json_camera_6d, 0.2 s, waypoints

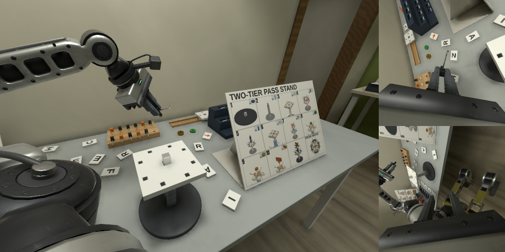R 268 124 75, -59 43 69, 59 81 0, 36. L -105 -52 468, 38 52 76, -12 84 -52, 13. Base. Head 48 29. Camera 1156, 0 -87 -49
{"right": {"position": [0.268, 0.124, 0.075], "rotation": [0.554, -0.406, 0.727, 0.590, 0.807, 0.001], "gripper": 0.036}, "left": {"position": [-0.105, -0.052, 0.468], "rotation": [0.916, -0.111, -0.386, -0.118, 0.845, -0.522], "gripper": 0.013}, "base": [0.000, 0.000, 0.000], "head": [0.839, 0.507]}

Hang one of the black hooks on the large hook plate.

{"right": {"position": [0.268, 0.124, 0.075], "rotation": [0.555, -0.407, 0.725, 0.589, 0.808, 0.003], "gripper": 0.036}, "left": {"position": [-0.078, -0.039, 0.424], "rotation": [0.951, -0.234, -0.203, 0.042, 0.746, -0.664], "gripper": 0.000}, "base": [0.000, 0.000, 0.000], "head": [0.839, 0.507]}
